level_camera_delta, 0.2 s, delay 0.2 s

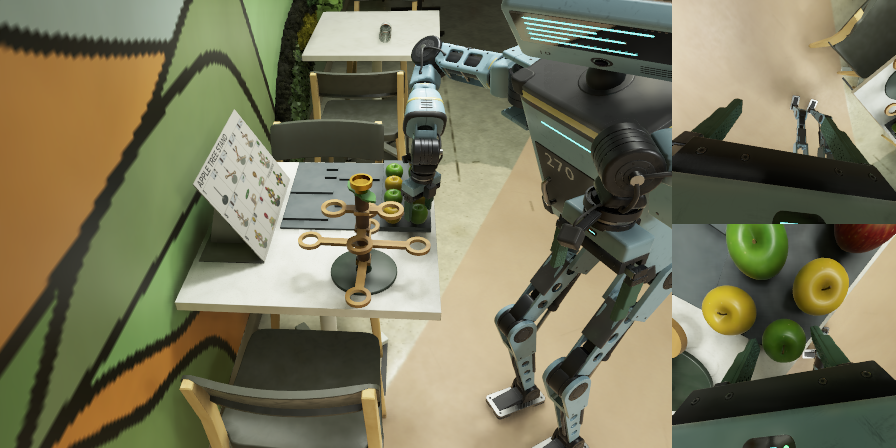R 188 968 1288, -4 100 7, 78 -1 62, 72. L 331 572 569, 0 100 0, -39 0 92, 110. Base. Camera 1749, -3 61 79, 100 5 0

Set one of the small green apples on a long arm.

R501509500500500500501 L500500500
